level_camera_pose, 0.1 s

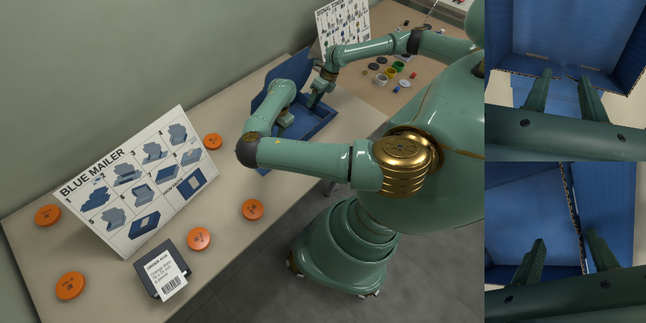R 305 800 830, -24 96 -16, 69 28 66, 54. L 130 798 662, 0 100 0, 69 0 -72, 36. Base. Camera 868, 0 83 55, 100 -1 0
R576700458476596484569528566054 L533700415500600500569500428036 B500500500

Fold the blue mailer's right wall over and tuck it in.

R576703458479598499571516568043 L532702415500600500570500428036
